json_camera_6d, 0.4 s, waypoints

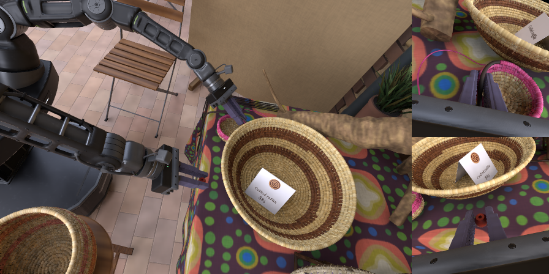R -9 121 619, 76 34 56, 6 81 -58, 21. L 129 -64 814, 61 76 21, -59 62 -53, 13. Camera 659, 15 -55 -82
{"right": {"position": [-0.009, 0.121, 0.619], "rotation": [0.651, -0.471, -0.595, 0.062, 0.814, -0.577], "gripper": 0.021}, "left": {"position": [0.129, -0.064, 0.814], "rotation": [0.530, -0.198, -0.824, -0.585, 0.618, -0.525], "gripper": 0.013}}

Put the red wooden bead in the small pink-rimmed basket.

{"right": {"position": [0.008, -0.006, 0.693], "rotation": [0.662, -0.579, -0.476, 0.285, 0.782, -0.555], "gripper": 0.018}, "left": {"position": [0.129, -0.064, 0.814], "rotation": [0.531, -0.199, -0.824, -0.585, 0.618, -0.526], "gripper": 0.010}}
